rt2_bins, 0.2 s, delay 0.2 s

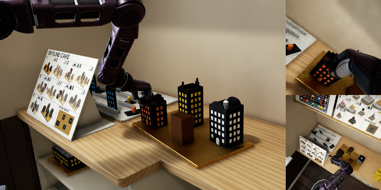R 300 -574 102, 11 -24 -96, 20 -94 26, 0, tips 12 33 104, 20 46 105, 5 45 106, -8 35 49, -18 34 45. Base. Camera -739 -247 486, 91 -28 -31, -32 -94 -8

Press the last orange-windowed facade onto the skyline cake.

0 128 127 127 128 128 128 255 128 128 128 128 128 128 128 128 128 128 128 128 128 128 128 128 128 128
